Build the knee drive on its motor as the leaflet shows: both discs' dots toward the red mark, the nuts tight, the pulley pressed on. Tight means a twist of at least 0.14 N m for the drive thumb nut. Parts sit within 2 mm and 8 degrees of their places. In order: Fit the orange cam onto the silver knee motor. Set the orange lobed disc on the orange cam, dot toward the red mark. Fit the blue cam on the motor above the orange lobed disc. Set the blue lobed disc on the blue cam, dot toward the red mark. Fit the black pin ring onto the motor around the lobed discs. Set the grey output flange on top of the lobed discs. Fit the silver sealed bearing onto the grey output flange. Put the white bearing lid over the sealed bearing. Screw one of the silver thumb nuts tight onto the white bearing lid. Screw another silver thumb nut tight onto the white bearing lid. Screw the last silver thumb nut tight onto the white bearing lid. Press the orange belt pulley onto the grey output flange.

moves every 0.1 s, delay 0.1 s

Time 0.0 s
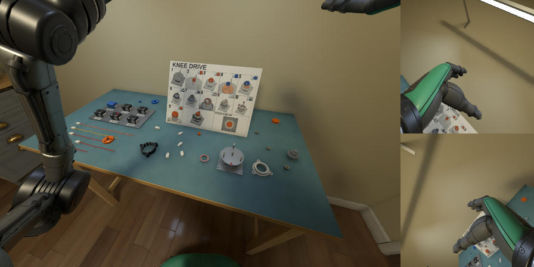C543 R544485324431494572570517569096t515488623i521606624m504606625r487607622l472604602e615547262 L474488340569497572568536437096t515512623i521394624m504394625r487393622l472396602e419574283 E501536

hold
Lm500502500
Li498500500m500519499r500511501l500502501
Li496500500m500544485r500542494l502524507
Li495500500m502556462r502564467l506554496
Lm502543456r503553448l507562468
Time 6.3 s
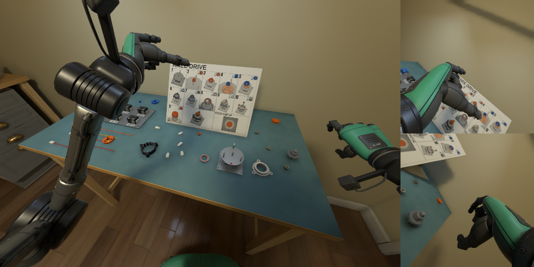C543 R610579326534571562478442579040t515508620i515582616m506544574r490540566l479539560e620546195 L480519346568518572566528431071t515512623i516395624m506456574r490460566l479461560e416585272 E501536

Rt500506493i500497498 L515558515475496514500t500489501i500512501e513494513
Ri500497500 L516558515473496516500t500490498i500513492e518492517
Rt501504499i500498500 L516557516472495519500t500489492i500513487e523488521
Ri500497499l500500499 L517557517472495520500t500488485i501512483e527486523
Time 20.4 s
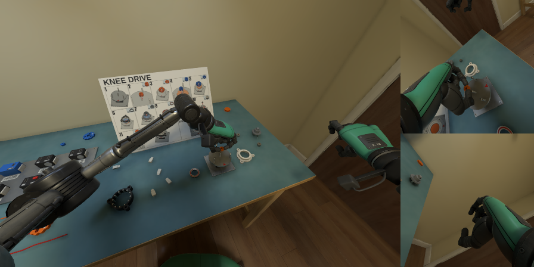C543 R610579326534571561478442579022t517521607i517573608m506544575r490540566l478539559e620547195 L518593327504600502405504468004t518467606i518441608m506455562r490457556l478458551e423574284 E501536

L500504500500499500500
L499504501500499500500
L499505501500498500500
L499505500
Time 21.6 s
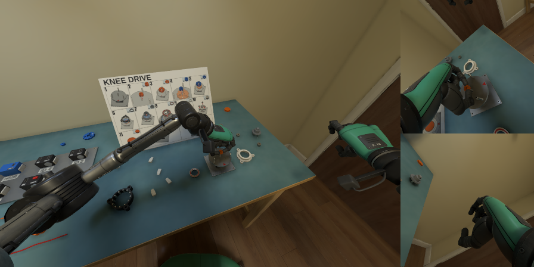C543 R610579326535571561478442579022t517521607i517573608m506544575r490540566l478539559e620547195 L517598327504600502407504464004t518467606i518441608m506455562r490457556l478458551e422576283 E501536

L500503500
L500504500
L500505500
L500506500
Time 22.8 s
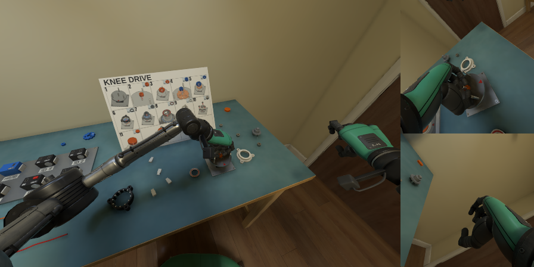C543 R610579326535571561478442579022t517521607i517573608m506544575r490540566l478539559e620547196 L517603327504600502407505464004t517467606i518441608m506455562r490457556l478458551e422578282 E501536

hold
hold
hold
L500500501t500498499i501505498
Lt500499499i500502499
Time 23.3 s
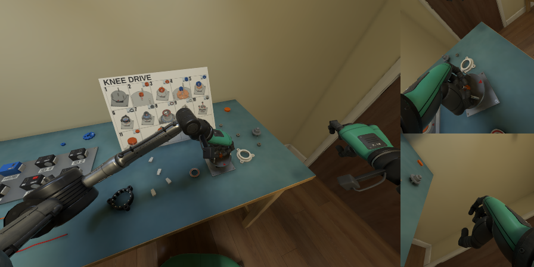C543 R610579326535571561478442579022t517521607i517573608m506544575r490540566l478539559e620547195 L517603327504600502407504464004t517467606i518441608m506455562r490457556l478458551e422578282 E501536

Lt500501500i500499500
hold
Lt500502500i500498500
Lt500503500i500497500
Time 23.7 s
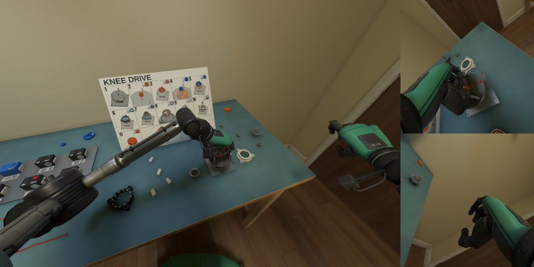C543 R610579326535571561478442579022t517521607i517573608m506544575r490540566l478539559e620547195 L517603327504600502407504464005t518468606i518441608m506455562r490457556l478458551e422578282 E501536

Lt499506501i499494500m500500501r500501501l500500501
Lt499506501i499494499m500501506r500502504l501502503
Lt499505500i499496500m500500507l501503504
Lt500503500i500499500m500500506r500502506l500501504
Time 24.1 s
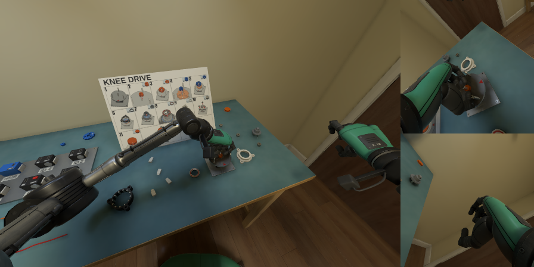C543 R610579326535571561478442579022t517521607i517573608m506544575r490540566l478539559e620547195 L517603327504600502407504464011t517472607i518436608m506455563r490457556l478458551e422578281 E501536

Lm500500506r500500504l500501502
Lm500501505r500500503l500500502
Lt501500500r500500502
Lr500500502l500500502
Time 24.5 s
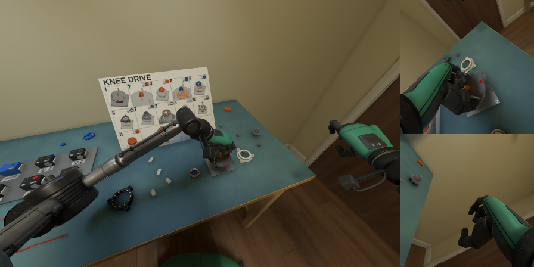C543 R610579326535571561478442579022t517521607i517573608m506544575r490540566l478539559e620547195 L517603327504600502407504464015t517475606i517434608m506456572r490459563l478460556e422578281 E501536

Lt501499500r500500502
Lr500500502l501500502
Lt500499500r500500502
Lr500501502 E501500
Ll500500501 E516500
Lt500499500r500500502 E543500
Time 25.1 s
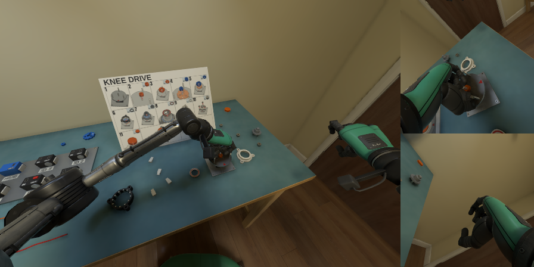C543 R610579325535571561479442579022t517521607i517573608m506544575r490540566l478539559e620547195 L518603327504600502407504464013t518474606i517434608m506457574r490460566l479460559e422578282 E501536

Lt500498500 E570500
E581500
E568500
hold
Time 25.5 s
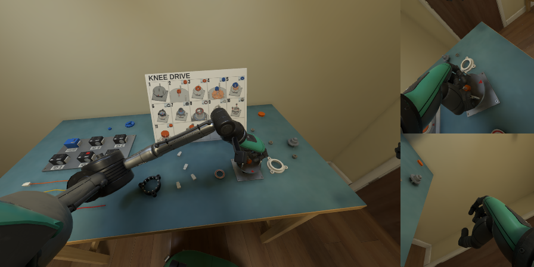C543 R632579292550571550500442582022t517521607i517573608m506544575r490540566l478539559e607547164 L543603318504600501401504490012t518472606i517434608m506457574r490460567l479461560e439578300 E516536

Lr499500500
hold
hold
hold
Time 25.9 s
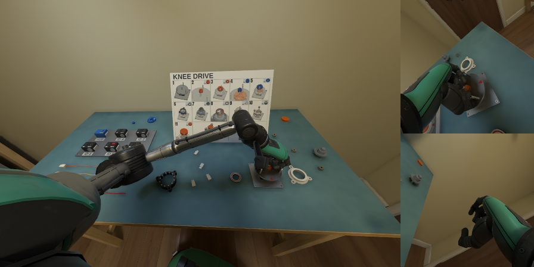C543 R638579279554571545508442581022t517521607i517573608m506544575r490540566l478539559e600547154 L552603314504600501400504500011t518472606i517434608m506457574r490460567l479461560e447578306 E522536

hold
Lr500500499
L500496501
L500488501r501500499
L499481504t499505500i499495499
L499477512t499510501i499490500
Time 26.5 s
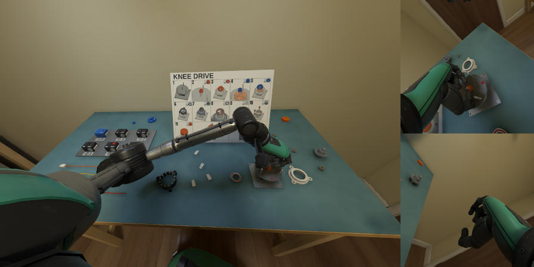C543 R638579278554571545509442581022t517521607i517573608m506544575r490540566l478539559e600547153 L552600314504600501400504500011t518472606i517434608m506457574r490460566l478461560e447577306 E522536

L493478526502497498500t498513505i498485505
L480485541506493496500t498512505
L464493547512490492500
L450498541519487487500
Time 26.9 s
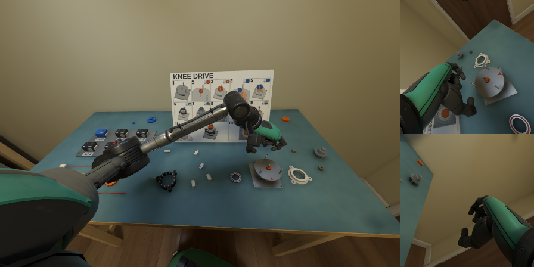C543 R638579278554571545509442581022t517521607i517573608m506544575r490540566l478539559e600547153 L547592327508599507401509494033t516486611i515419612m506457574r490460566l479460560e444574309 E522536

L440501529524485483500
L434503519527484480500
L437504511524486481500e419492449
L448504505516489485500e439486455
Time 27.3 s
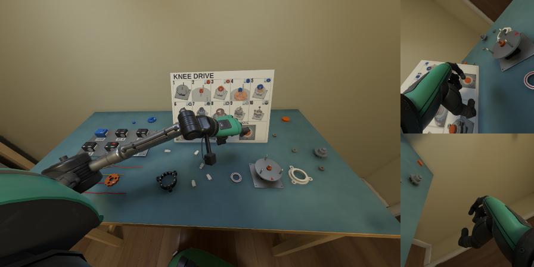C543 R638579278554571545508442581022t517521607i517573608m506544575r490540566l478539559e600547153 L526592340524589539408533482035t515488611i515418613m506457574r490460566l479460560e413576296 E522536

L457504503510491488500e457489459
L459505502507492490500e467493458
L456505501503492492500
L454504500499492494500
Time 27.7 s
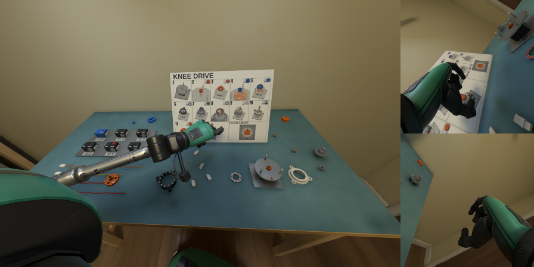C543 R638579278554571545509442581022t517521607i517573608m506544575r490540566l478539559e600547153 L503593342534573559419555478035t515488611i515418613m506457574r490460566l479460560e391570278 E522536

L453504499496492496500
L451505498491491498500e480480463
L449505496487491500500e482475464
L447504495483491503500e483469468
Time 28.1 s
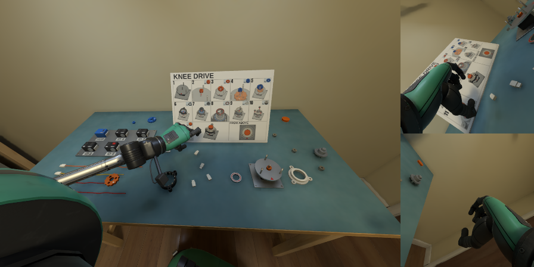C543 R638579278554571545509442581022t517521607i517573608m506544575r490540566l478539559e600547153 L484594341532577556426557465035t515488611i515418613m506457574r490460566l479460560e381563262 E522536

L447504493481491505500e486466472
L448505492479491506500e491474473
L445505489477490508500e497491468
L440505484475490509500e503510463
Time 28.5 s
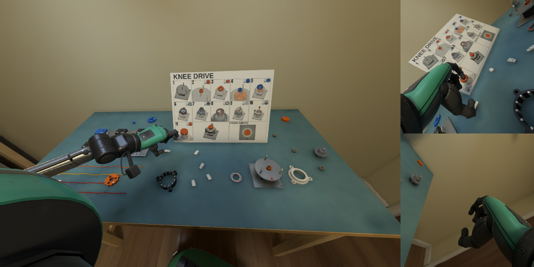C543 R638579278554571545509442581022t517521607i517573608m506544575r490540566l478539559e600547153 L462596338520591536428539442035t515488611i515418613m506457574r490460566l479460560e375550250 E522536

L438506478477491509500e510526459
L439507475480491508500e516534462
L441507471484492506500e524540462
L443508468487493505500e529541460
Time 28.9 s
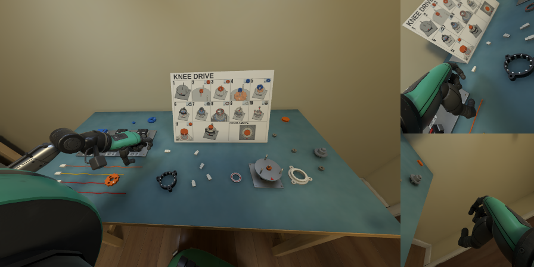C543 R638579278554571545509442581022t517521607i517573608m506544575r490540566l478539559e600547153 L436599329505599510435511425035t515488611i515418613m506457574r490460566l479460560e379559234 E522536

L450509466492495503500e529528461
L458509467495497502500e529522467
L470507474497498501500e523515475
L481505482e514506484
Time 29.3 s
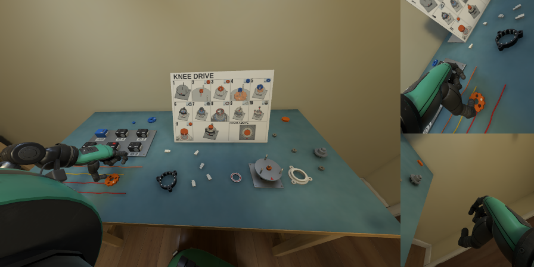C543 R638579278554571545509442581022t517521607i517573608m506544575r490540566l478539559e600547153 L416602315501600501440501420035t515488611i515418613m506457574r490460566l479460560e391572217 E522536

L490503490e506501491
hold
L499500499
hold
hold
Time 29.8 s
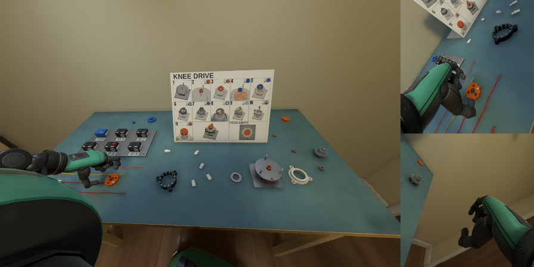C543 R638579278554571545509442581022t517521607i517573608m506544575r490540566l478539559e600547153 L412603312500600500440500420035t515488611i515418613m506457574r490460566l479460560e395574213 E522536

L500502500
L500504500
L500505500
L501505500
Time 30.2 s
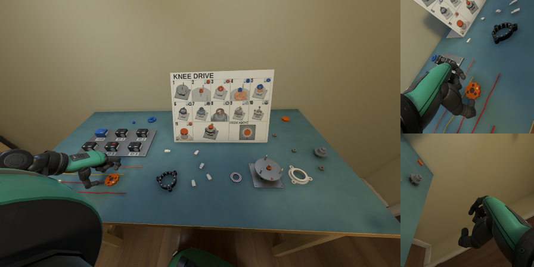C543 R638579278554571545509442581022t517521607i517573608m506544575r490540566l478539559e600547153 L412604312500600500440500420035t515488611i515418613m506457574r490460566l479460560e395574213 E522536

L501505500
L500505501
L500505501
L500505501
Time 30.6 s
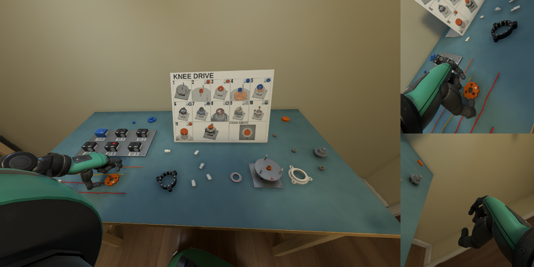C543 R638579278554571545509442581022t517521607i517573608m506544575r490540566l478539559e600547153 L412606312500600500440500420035t515488611i515418613m506457574r490460566l479460560e395574212 E522536

L500505500
L500505500
L500505500
L500505500
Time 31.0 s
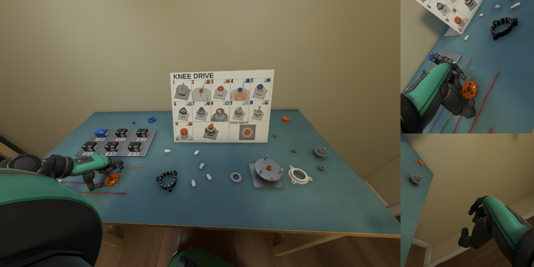C543 R638579278554571545509442581022t517521607i517573608m506544575r490540566l478539559e600547153 L412609312500600500440500420035t515488611i515418613m506457574r490460566l479460560e396575212 E522536

L500505500
L500505500
L500505500
L500505500
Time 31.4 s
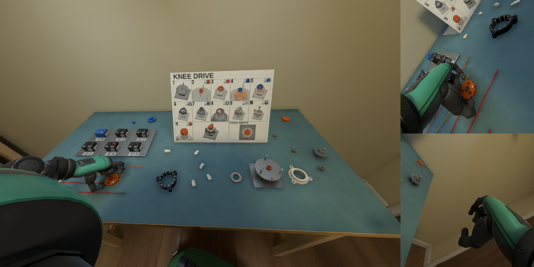C543 R638579278554571545509442581022t517521607i517573608m506544575r490540566l478539559e600547153 L412611312500600500440500420035t515488611i515418613m506457574r490460566l479460560e396575212 E522536

L500505500
L500500500
Lt500500501
hold
hold
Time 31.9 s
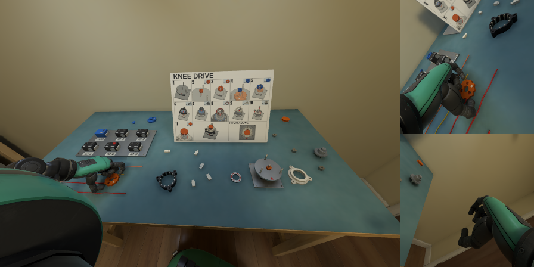C543 R638579278554571545509442581022t517521607i517573608m506544575r490540566l478539559e600547153 L412612312500600500440500420036t515488611i515418613m506457574r490460566l479460560e396575212 E522536

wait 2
Lt500500499i500500499
L500502500t500498500i500502500
L500503501t500495499i500505499m500500499r500500499l500500499
L500504501t501491499i501508499m500500497r500500497l501500497
L500505501t501489499i501510498
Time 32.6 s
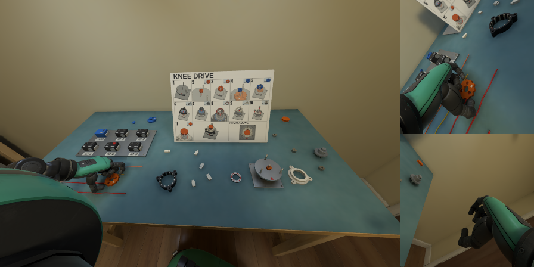C543 R638579278554571545509442581022t517521607i517573608m506544575r490540566l478539559e600547153 L412612312500600500440500420035t515488611i515419612m506457574r490460566l479460560e396575212 E522536

Lt501491498m500500497r500500497
Li501505499m500500497r500500497l500500498
Li501505499m500500497l500500498
L500503499i501505499m500500497r500500497l500500498
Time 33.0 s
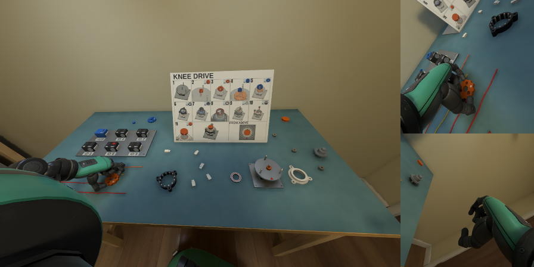C543 R638579278554571545509442581022t517521607i517573608m506544575r490540566l478539559e600547153 L412612312500600500440500420025t515481609i516426610m506456570r491460562l479460556e396576212 E522536

Lm500500497r500500497l500499498
hold
Li500505499m500500497r499499498l500499498
hold
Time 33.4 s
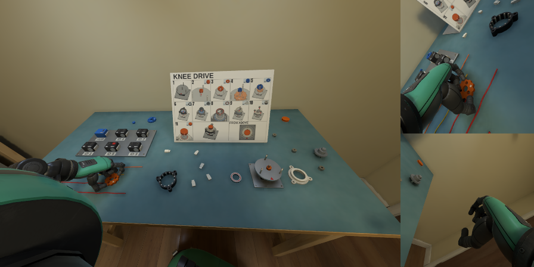C543 R638579278554571545509442581022t517521607i517573608m506544575r490540566l478539559e600547153 L412612312500600500440500420025t515481609i516425610m506456565r490460558l479459553e396576212 E522536

hold
Lm500499498r500499499l500499498e504506501
Le513517504
Le520525506
L501502500t501496499i501505499r500499499e522526508
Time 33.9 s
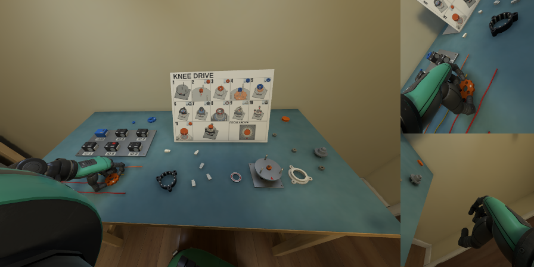C543 R638579278554571545509442581022t517521607i517573608m506544575r490540566l478539559e600547153 L412612312500600500440500420025t515480609i516425610m506455563r490459557l478458551e399579212 E522536

Le521524510
L504495501500502500500e512516511
L508486503500505500500t502489495i502510495r500499499e499506512
L521479507500512500500
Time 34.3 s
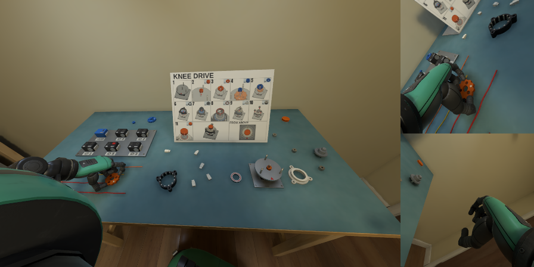C543 R638579278554571545509442581022t517521607i517573608m506544575r490540566l478539559e600547153 L412612312500600500440500420025t516481609i516426610m506455563r490458556l478458551e407588216 E522536

L536476511500519500500
L546477512500521500500t500490497
L550480511500520500500
L552483509500519500500
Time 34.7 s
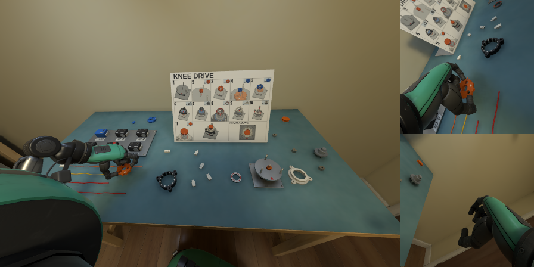C543 R638579278554571545509442581022t517521607i517573608m506544575r490540566l478539559e600547153 L429602317500600500421500439025t517480607i517426608m506455563r490457556l478458551e399587227 E522536

L552485507500518500500
L553487506500517499500
L554489505501516499500
L555490504501516499500
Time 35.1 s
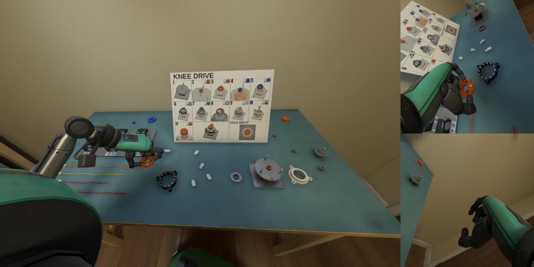C543 R638579278555571545509442581022t517521607i517573608m506544575r490540566l478539559e600547153 L451596319499600499408499462025t516480607i517426608m506455563r490457556l478458551e393585245 E522536

L555490504500515499500
L555491503500515499500
L555493502501515498500e511488552
L555494501501515498500e524497550
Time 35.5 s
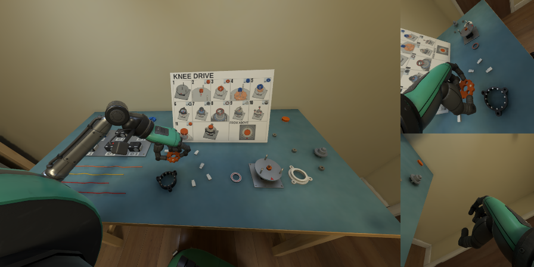C543 R638579278555571545509442581022t517521607i517573608m506544575r490540566l478539559e600547153 L474593320498600499401498484025t516480607i517426608m506455563r490457556l478458551e391578268 E522536

L556494501500515498500e537506547
L557494501500511498500e545512541
L558494499501507499500e549513534
L557496498e550512528
